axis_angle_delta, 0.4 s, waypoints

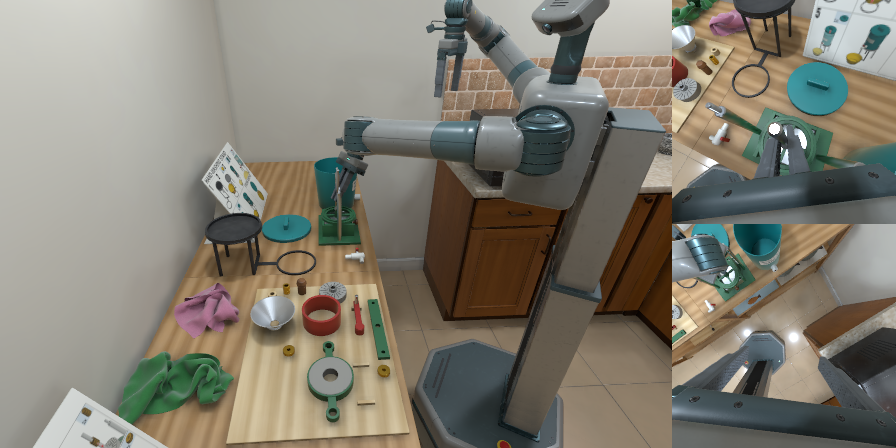R 396 -275 514, 0 0 -100, -19 -98 0, 128. L 690 17 151, 25 43 -87, 87 -49 1, 11. Base. Camera 93 1114 771, 41 -76 -51, -88 -47 -1

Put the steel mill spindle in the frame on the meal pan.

right position: 0.0 0.0 0.0; rotation: 0.40 0.55 0.74 0.3
left position: 0.0 0.0 0.0; rotation: 0.89 -0.11 0.45 0.6; gripper: 4.0
base: 0.0 0.0 0.0
